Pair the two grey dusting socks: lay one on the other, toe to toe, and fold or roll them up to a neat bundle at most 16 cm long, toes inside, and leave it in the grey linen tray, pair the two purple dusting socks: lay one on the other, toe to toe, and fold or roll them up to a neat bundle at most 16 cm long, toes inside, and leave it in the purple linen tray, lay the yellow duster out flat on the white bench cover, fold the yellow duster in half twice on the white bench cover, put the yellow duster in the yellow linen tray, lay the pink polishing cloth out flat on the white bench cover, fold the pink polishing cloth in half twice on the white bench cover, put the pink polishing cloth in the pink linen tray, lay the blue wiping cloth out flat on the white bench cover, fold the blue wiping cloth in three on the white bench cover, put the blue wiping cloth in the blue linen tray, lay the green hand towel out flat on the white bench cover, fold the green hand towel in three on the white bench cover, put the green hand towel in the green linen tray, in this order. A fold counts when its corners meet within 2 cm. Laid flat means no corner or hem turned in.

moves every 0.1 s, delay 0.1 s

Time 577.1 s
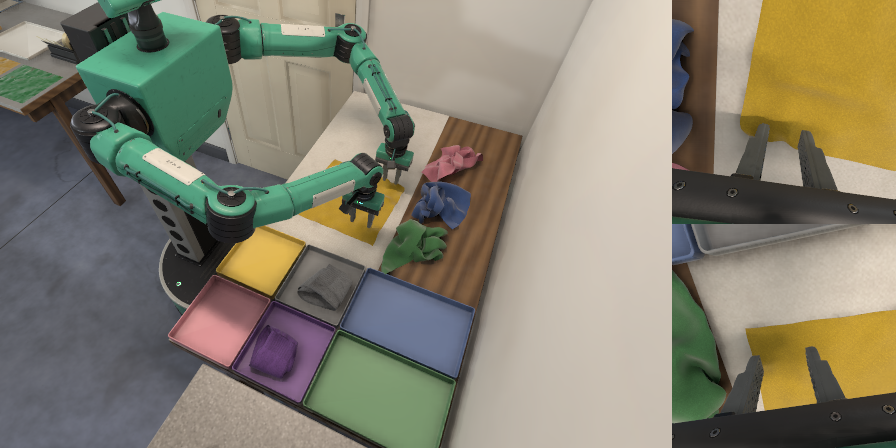C551 R522738441500600500410500543044e446663390 L550745492500600500410500543031e514668575

L500506493
L500507493
L501508493
L502509493
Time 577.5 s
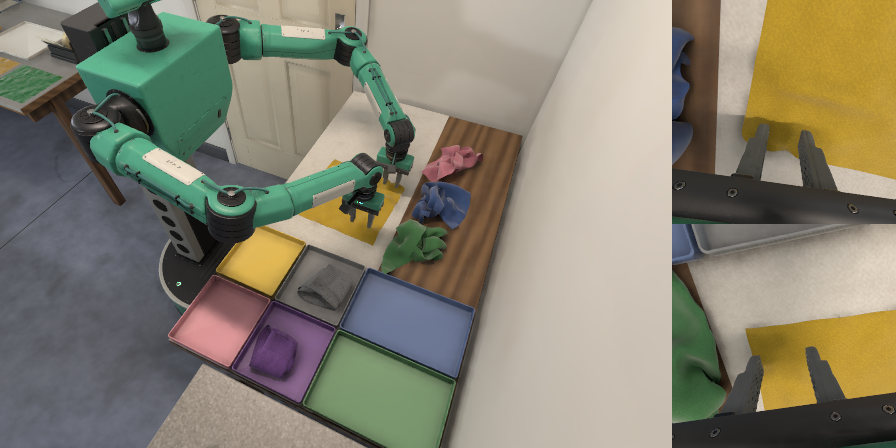C551 R522738441500600500410500543044e446663390 L550748489499600500410500543031e514670572

L504510493
L506511495
L506509499
L505507504
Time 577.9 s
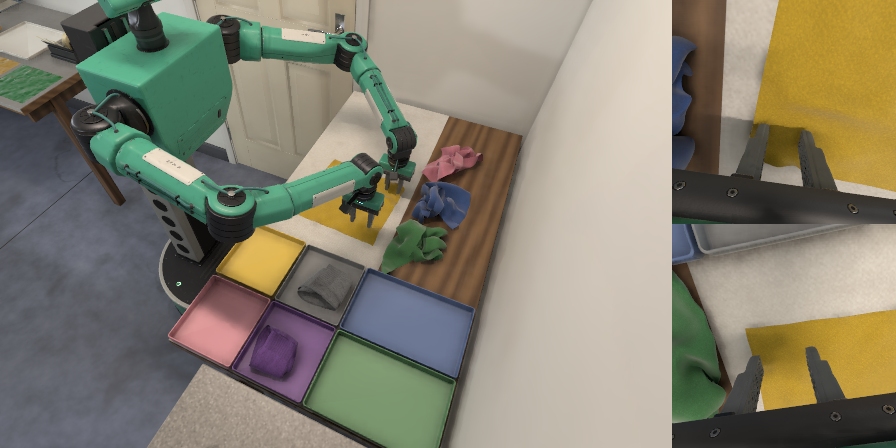C551 R522738441500600500410500543044e446663390 L553753487499600500410499543031e514673568

L506502509
L505500512
L504498512e500497505
L503498511
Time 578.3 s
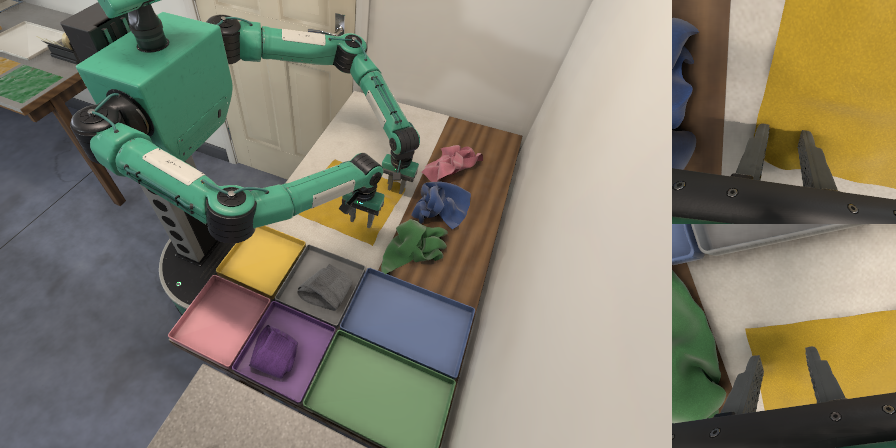C551 R522738441500600500410500543044e446663390 L555754490499600500410500543031e514673570

L504498509
L503500507
L501501505
L500502503
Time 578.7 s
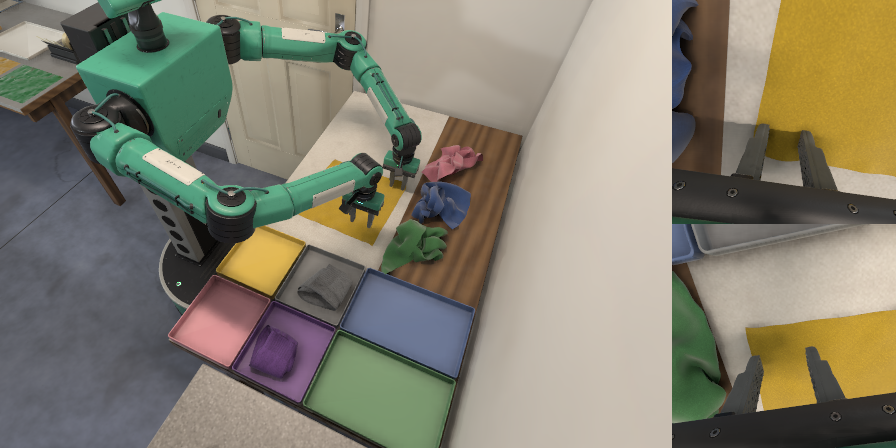C551 R522738441500600500410500543044e446663390 L557755494499600500410500543031e514672573

L500502502
hold
hold
hold
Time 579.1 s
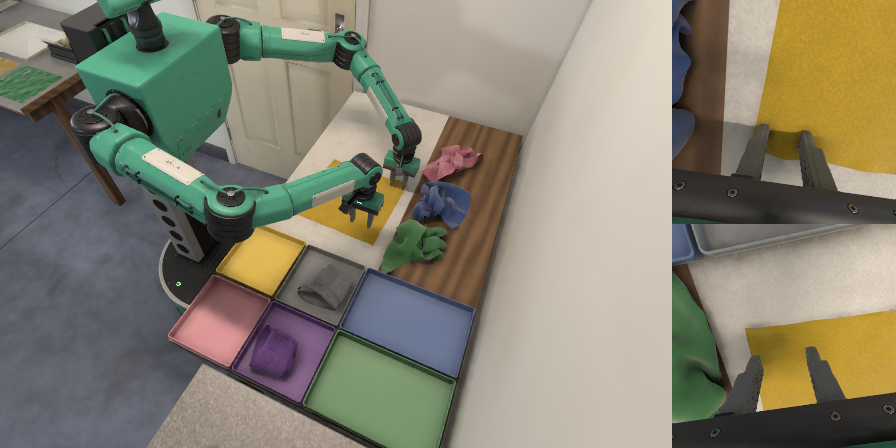C551 R522738441500600500410500543044e446663390 L557755495499600499410500543030e514672573

hold
R494498503 L499495502
R489497505500500500503 L497489503
R485496507 L494482503
R482496508501501500496 L489478505
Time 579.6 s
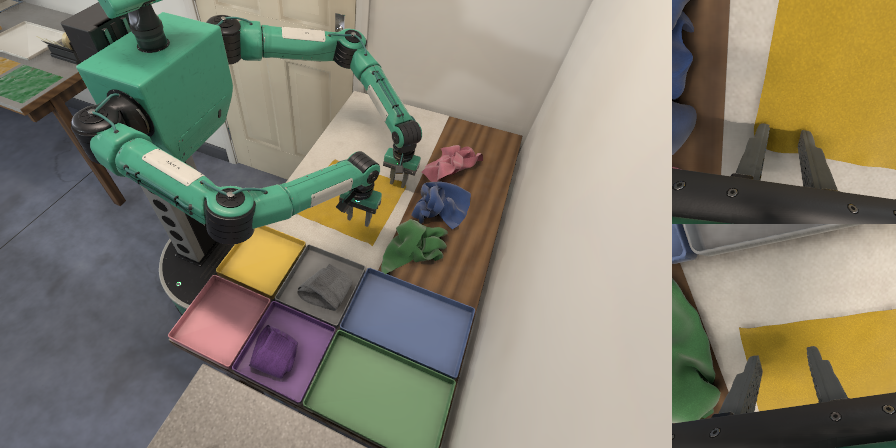C551 R519737443500600500410500543047e445663388 L556751496500600500410500543031e513671575

R478496510 L483478507
R476497512500501500500 L477479510
R474497513 L472481513e497489519
R473498513 L470483516501501500505e495489523
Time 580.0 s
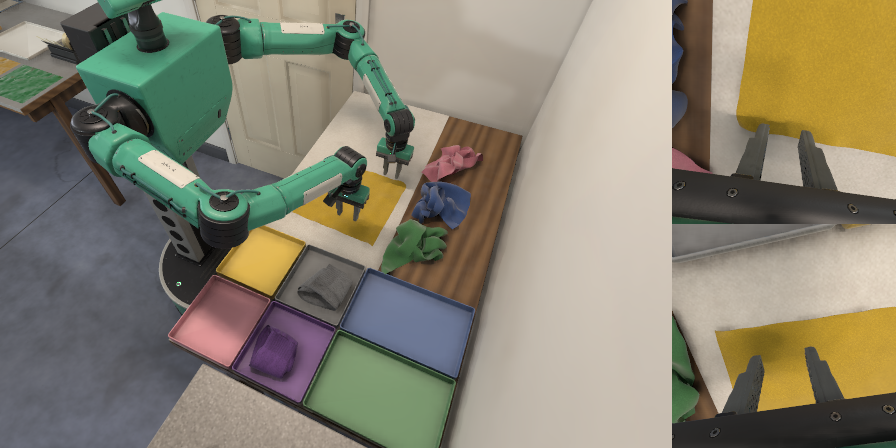C551 R511736447500600500410500544042e443662386 L549744499500600500410500543031e513668581

R472498514500501500500 L468486517e494492523
R472499514500501500503e497497496 L466489517500501501500e493495523
R470499515 L464491517500501501500
R469500515500501500494 L463494518
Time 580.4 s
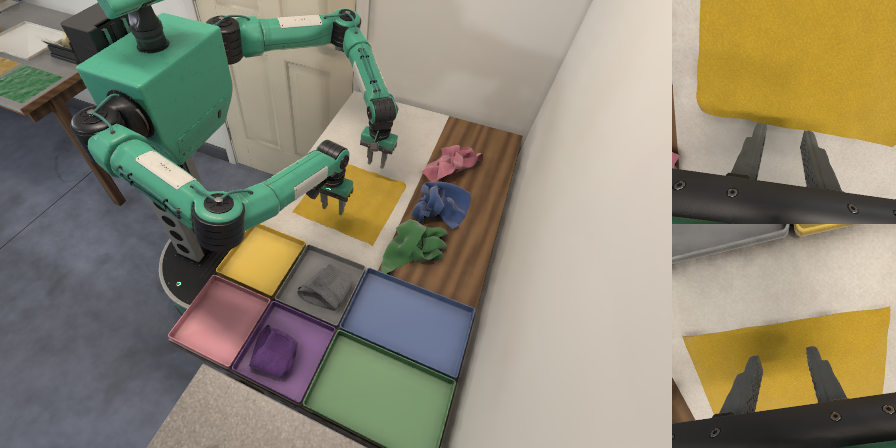C551 R498736454501600500411501545045e441660382 L534738507500600500410500544036e509663595

R468501516 L462496519500501500500
R469502515501501501500 L463497519
R471504514 L465499518500502501500
R473505513500501500500 L467501516501502501505e492498516
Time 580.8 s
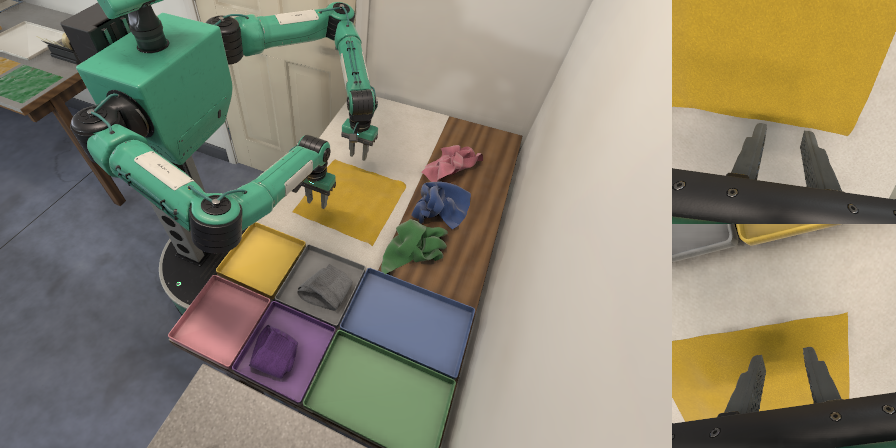C551 R486737460500600501411500546039e440661381 L519737515500600499411500546036e504663605

R475505513 L468502514
R477505512500501500503 L470503513500500500496
R479504511 L474504512500501500500
R481504510 L477504510
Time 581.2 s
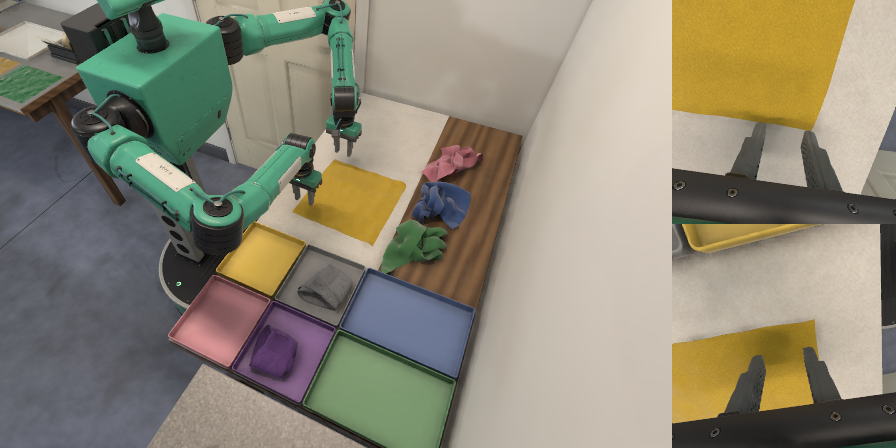C551 R477739465501600500412501547042e441663382 L508738520500600500411500546037e501663610

R483503508500500500495 L480504508
R486503506 L483504506
R491502503 L490502503
hold
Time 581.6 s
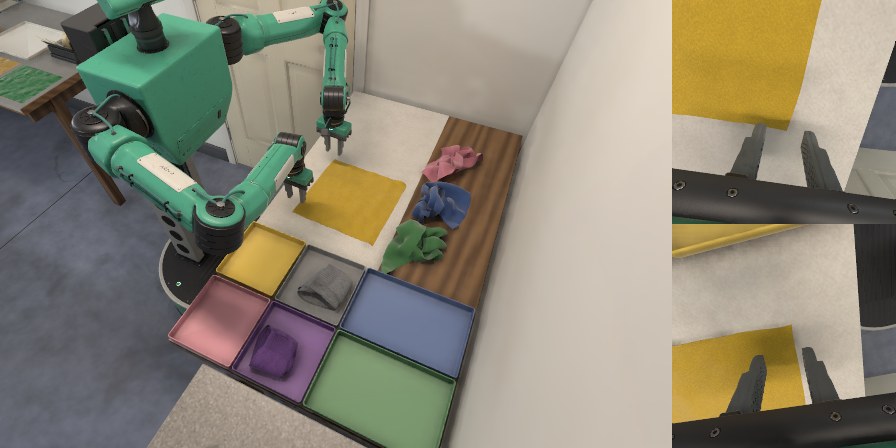C551 R471741468501600500412501547037e441664383 L501740523500600500412500547037e499664614

hold
hold
hold
hold
L505498497500498500503
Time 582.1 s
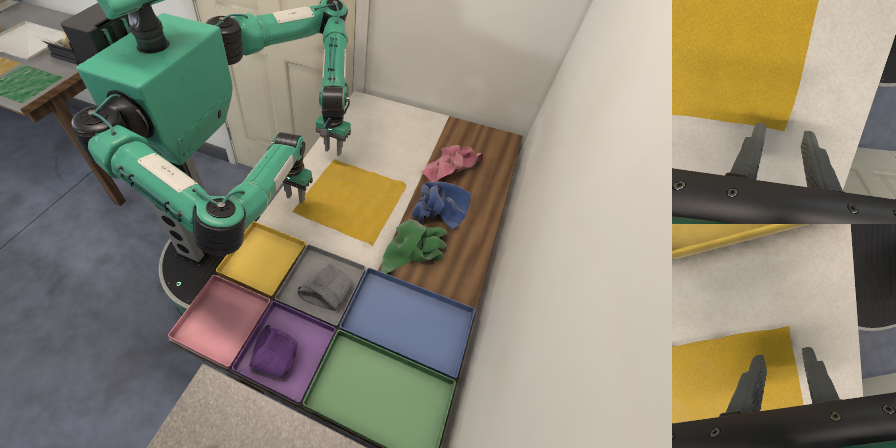C551 R471741468501600500412500547037e441665383 L501740523500600500412500547037e499664614

L511498493500495500497
L517497490500492500500
L520497489500491500494e508497487
L523497487500490500500
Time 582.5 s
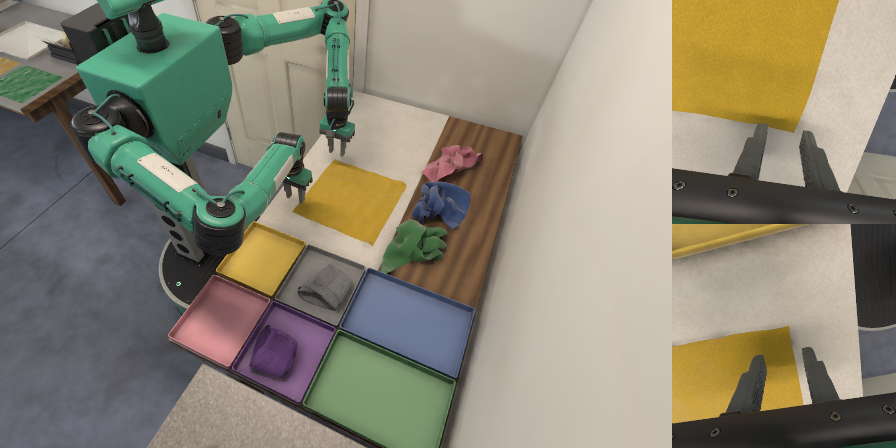C551 R471741468501600500412500547037e441665383 L505740521499600500409500541034e500664611

R499499500 L526497485500488500500
L529498484500487500500
L532498483500486499496
L534499483500485499500
